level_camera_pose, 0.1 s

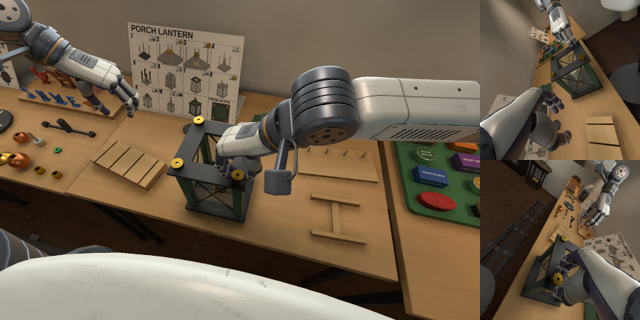R -4 364 219, 0 100 0, -91 1 41, 17, tips 14 30 124, 24 63 125, 6 61 124, -10 40 61, -21 40 55. L -294 345 386, 0 100 0, -100 0 -1, 44, tips 15 -17 124, 24 -77 125, 6 -76 125, -10 -40 66, -21 -39 59. Base. Head 14 55. Camera 1348, 0 82 57, 100 0 0
R499591305500600500409501541017t500500500i500500500m500500500r500500500l500500500 L427586347500600500400500499044t500500500i500500500m500500500r500500500l500500500 B500500500 E500500

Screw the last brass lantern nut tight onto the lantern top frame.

R499591305500600500434500575002t504511497i499495498m500498499r500500498l500500498 L426586346500600500400500499044
